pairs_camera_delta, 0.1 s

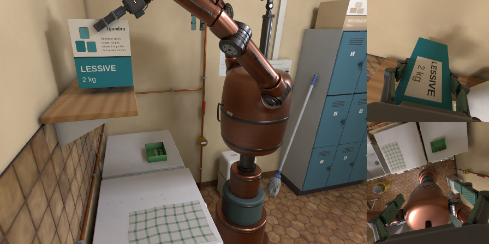R 77 -496 1206, 0 92 39, -24 -38 89, 138. L -306 -353 825, -82 57 3, -23 -38 90, 99. Camera 890, 0 -92 -39

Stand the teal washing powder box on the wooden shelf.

R: position x=+3 y=-1 z=+0 rotation rx=-0.1 ry=+0.0 rz=+0.1 | L: position x=-9 y=+6 z=+1 rotation rx=+0.0 ry=-0.2 rz=+0.4 grip=-9
